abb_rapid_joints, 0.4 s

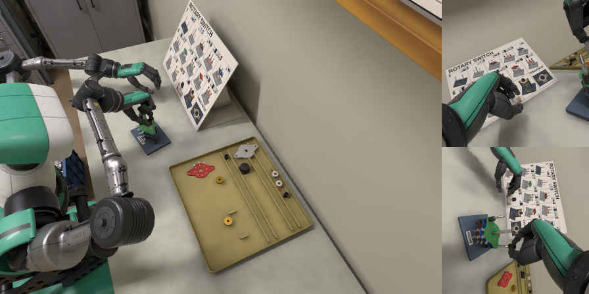R joints 150 26 -84 114 83 -85 38, 498 29 137, 32 -30 -90, 71 70 2, 2, tips 15 34 123, 16 59 125, 7 44 66, -10 42 59, -22 40 54. L joints 112 98 -78 134 76 -21 34, 569 224 78, 50 -43 -75, -75 22 -63, 20, tips 15 -30 124, 21 -64 125, 4 -65 125, -12 -65 122, -27 -67 109. Torso joints 48. Base. Camera 432 -577 806, 27 51 -82, 89 -45 2
T_ROB_R: MoveAbsJ [149.8,25.6,-83.8,113.7,83.2,-84.8,38.3], vmax, fine, tool0;
T_ROB_R: g_MoveTo 2.3;
T_ROB_R: Set_thumb [15.4,34.3,123.5];
T_ROB_R: Set_index [15.7,59.4,125.0];
T_ROB_R: Set_middle [6.6,43.8,66.0];
T_ROB_R: Set_ring [-9.7,41.6,59.0];
T_ROB_R: Set_little [-21.7,40.5,53.5];
T_ROB_L: MoveAbsJ [112.5,97.6,-77.7,133.8,75.7,-20.7,34.2], vmax, fine, tool0;
T_ROB_L: g_MoveTo 19.7;
T_ROB_L: Set_thumb [14.8,-29.5,124.3];
T_ROB_L: Set_index [21.0,-63.9,125.2];
T_ROB_L: Set_middle [4.1,-64.6,124.9];
T_ROB_L: Set_ring [-12.4,-65.0,121.7];
T_ROB_L: Set_little [-27.4,-67.1,109.3];
Set_torso [48.2];
Set_base [0.0,0.0,0.0];

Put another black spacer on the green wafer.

T_ROB_R: MoveAbsJ [149.3,25.9,-85.0,114.7,82.4,-83.8,39.1], vmax, fine, tool0;
T_ROB_R: g_MoveTo 0.0;
T_ROB_R: Set_thumb [16.0,37.7,122.5];
T_ROB_R: Set_index [15.8,56.0,123.9];
T_ROB_R: Set_middle [6.5,44.3,65.7];
T_ROB_R: Set_ring [-9.8,41.8,58.5];
T_ROB_R: Set_little [-20.9,41.0,52.9];
T_ROB_L: MoveAbsJ [112.2,97.4,-78.0,133.6,75.2,-20.4,34.4], vmax, fine, tool0;
T_ROB_L: g_MoveTo 20.0;
T_ROB_L: Set_thumb [14.8,-29.3,124.3];
T_ROB_L: Set_index [21.0,-64.0,125.3];
T_ROB_L: Set_middle [4.1,-64.1,124.9];
T_ROB_L: Set_ring [-12.5,-65.2,121.7];
Set_torso [49.6];
Set_base [0.1,0.0,0.0];
